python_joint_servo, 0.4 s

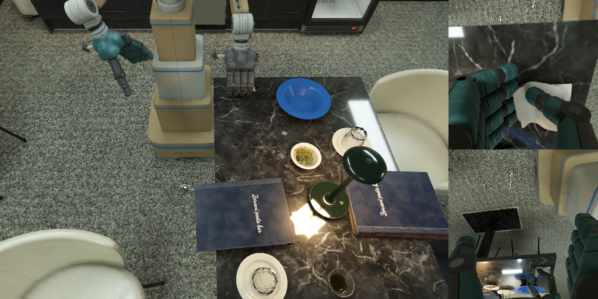R joints -7 -4 105 18 -95 -172, 349 -134 881, 5 37 -93, -99 15 0, 156, tips 0 -96 181, 43 93 184, 14 93 184, -14 93 184, -43 93 184. L joints -17 3 95 5 -62 -5, 332 289 771, 28 0 -96, -96 0 -28, 11, tips 0 17 178, 43 -19 183, 14 -19 183, -14 -19 183, -43 -19 183. Torso joints 725. Camera 1158 179 1630, -51 4 -86, 3 100 2
right.servo_j([-0.131, -0.078, 1.836, 0.307, -1.666, -3.008])
right.gripper.move(0.156)
right.move_thumb(0.000, -0.096, 0.181)
right.move_index(0.043, 0.093, 0.184)
right.move_middle(0.014, 0.093, 0.184)
right.move_ring(-0.014, 0.093, 0.184)
right.move_little(-0.043, 0.093, 0.184)
left.servo_j([-0.300, 0.056, 1.661, 0.092, -1.088, -0.093])
left.gripper.move(0.011)
left.move_thumb(0.000, 0.017, 0.178)
left.move_index(0.043, -0.019, 0.183)
left.move_middle(0.014, -0.019, 0.183)
left.move_ring(-0.014, -0.019, 0.183)
left.move_little(-0.043, -0.019, 0.183)
torso.move(0.725)

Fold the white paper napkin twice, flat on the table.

right.servo_j([-0.132, -0.079, 1.837, 0.307, -1.666, -3.008])
left.servo_j([-0.300, 0.056, 1.659, 0.093, -1.088, -0.093])
left.gripper.move(0.022)
left.move_thumb(0.000, 0.027, 0.181)
left.move_index(0.043, -0.021, 0.184)
left.move_middle(0.014, -0.021, 0.184)
left.move_ring(-0.014, -0.021, 0.184)
left.move_little(-0.043, -0.021, 0.184)
